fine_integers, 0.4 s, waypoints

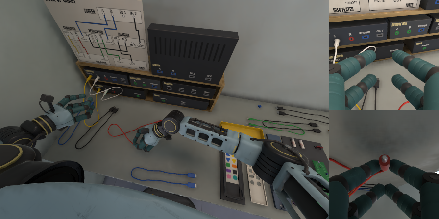R 306 200 845, -25 62 -74, -93 -38 0, 7, tips 19 -11 131, 19 13 131, -19 6 130, -19 -6 131. L 343 405 1015, 94 -17 -31, -17 -98 0, 20, tips 19 18 131, 19 -18 131, -19 -18 131, -19 19 131. Base. Head 17 54. Camera 121 24 1422, 55 17 -81, 29 -96 0
30620,20048,84464,-21636,14559,8278,734,1850,-1077,13092,1857,1277,13086,-1857,650,13040,-1857,-572,13053,34314,40508,101476,24543,-2166,17794,1979,1853,1788,13089,1857,-1811,13096,-1857,-1818,13085,-1857,1856,13083,0,0,0,2987,9502

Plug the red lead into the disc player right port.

30846,19360,83515,-21569,14642,8239,0,1851,-647,12968,1957,497,12796,-1857,94,12805,-1857,-18,12815,34406,40472,101446,24598,-1969,17887,1944,1853,1803,13094,1857,-1782,13129,-1857,-1806,13105,-1857,1894,13084,63,-3,0,2986,9502
